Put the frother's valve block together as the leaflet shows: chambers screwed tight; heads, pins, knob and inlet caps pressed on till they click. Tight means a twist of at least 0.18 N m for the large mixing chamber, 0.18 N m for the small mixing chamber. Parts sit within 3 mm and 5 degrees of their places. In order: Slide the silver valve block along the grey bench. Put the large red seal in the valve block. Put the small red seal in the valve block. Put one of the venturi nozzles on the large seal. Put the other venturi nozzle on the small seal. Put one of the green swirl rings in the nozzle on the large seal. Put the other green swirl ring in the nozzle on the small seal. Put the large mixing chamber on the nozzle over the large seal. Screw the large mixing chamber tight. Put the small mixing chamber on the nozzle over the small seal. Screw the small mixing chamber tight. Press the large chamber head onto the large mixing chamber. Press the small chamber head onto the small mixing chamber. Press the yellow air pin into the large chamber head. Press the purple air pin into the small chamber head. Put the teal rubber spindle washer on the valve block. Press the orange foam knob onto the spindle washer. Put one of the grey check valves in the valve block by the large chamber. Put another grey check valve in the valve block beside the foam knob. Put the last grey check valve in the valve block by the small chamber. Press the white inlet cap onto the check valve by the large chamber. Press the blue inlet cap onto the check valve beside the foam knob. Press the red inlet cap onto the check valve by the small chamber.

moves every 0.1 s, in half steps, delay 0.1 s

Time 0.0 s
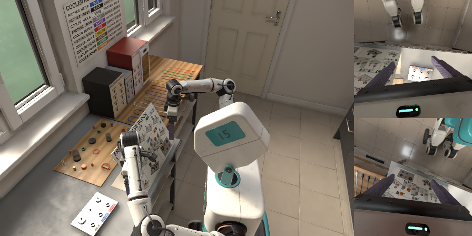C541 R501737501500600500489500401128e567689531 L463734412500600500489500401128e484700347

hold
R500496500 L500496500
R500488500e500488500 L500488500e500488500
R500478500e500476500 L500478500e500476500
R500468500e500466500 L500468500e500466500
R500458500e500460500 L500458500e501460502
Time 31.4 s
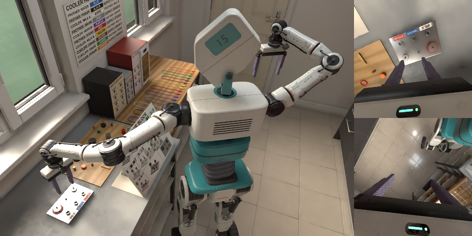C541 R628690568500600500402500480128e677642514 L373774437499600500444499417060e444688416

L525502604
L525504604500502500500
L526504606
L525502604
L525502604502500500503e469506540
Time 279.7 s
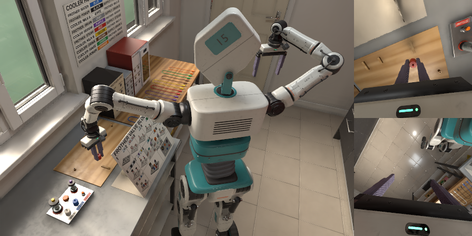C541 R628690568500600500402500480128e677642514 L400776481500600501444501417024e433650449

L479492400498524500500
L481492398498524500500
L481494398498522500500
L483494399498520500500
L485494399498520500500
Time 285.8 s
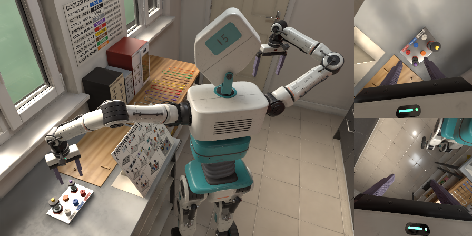C541 R628690568500600500402500480128e677642514 L383752432500600500417500445075e449648424

L450490500500500500500
L468494500
L484496500
hold
hold
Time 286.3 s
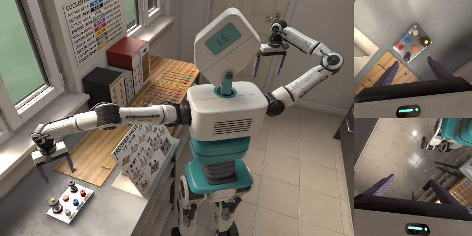C541 R628690568500600500402500480128e677642514 L373750432501600500417501445100e442654428

hold
hold
hold
hold
hold
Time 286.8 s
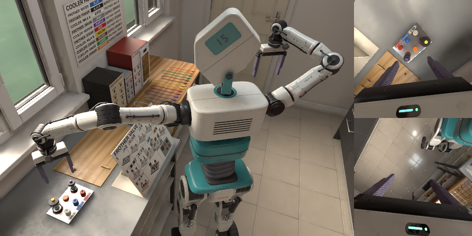C541 R628690568500600500402500480128e677642514 L373750432500600500417500445100e442654428

hold
hold
hold
hold
hold
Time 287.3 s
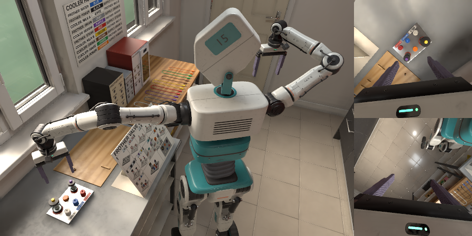C541 R628690568500600500402500480128e677642514 L373750432500600500417500445100e442654428

done
